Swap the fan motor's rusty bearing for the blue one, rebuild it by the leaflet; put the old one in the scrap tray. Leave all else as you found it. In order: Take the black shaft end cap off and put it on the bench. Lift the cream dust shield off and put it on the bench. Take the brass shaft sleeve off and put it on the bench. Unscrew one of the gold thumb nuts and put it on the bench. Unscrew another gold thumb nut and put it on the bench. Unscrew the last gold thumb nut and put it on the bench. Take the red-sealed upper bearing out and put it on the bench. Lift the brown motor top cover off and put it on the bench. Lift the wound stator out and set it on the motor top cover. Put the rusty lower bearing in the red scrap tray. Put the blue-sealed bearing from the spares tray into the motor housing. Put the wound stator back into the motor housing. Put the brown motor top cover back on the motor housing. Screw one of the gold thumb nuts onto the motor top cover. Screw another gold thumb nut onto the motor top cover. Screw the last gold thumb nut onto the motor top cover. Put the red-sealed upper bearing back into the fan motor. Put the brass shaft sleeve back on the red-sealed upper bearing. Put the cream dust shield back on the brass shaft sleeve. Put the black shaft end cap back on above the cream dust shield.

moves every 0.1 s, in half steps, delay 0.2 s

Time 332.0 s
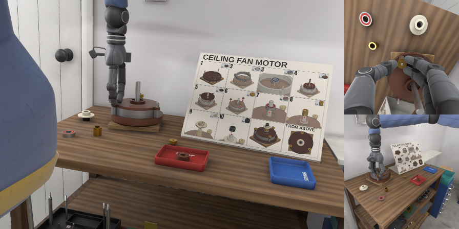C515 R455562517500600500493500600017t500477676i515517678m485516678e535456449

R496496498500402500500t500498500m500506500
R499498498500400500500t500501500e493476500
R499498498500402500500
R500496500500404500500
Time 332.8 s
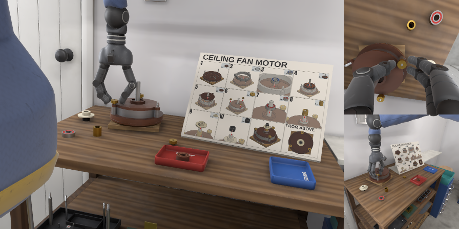C515 R455562518500600501400500490028t500474676i515525678m485525678e531442448

R497496499500402500500
R499498498500402500500e481468500
R499496498500402500500
R496496498500402500500
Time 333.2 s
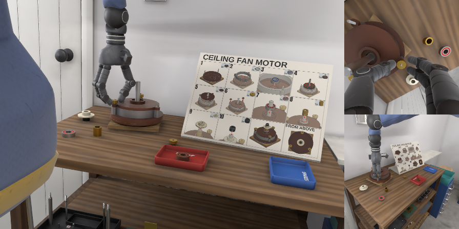C515 R455562518500600500434500425028t500474676i515525678m485525678e528434448

R497496499502402499500e478468499
R499498498502402499500
R499496498500402500500e473464498
R499498498500400500500
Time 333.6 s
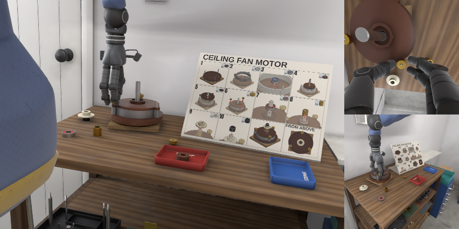C515 R455562518500600500503500400028t500474676i515525678m485525678e523426447

R497496499500398500500
R497498499500398500500e468466498
R497498499500398500500
R499496498500398500500
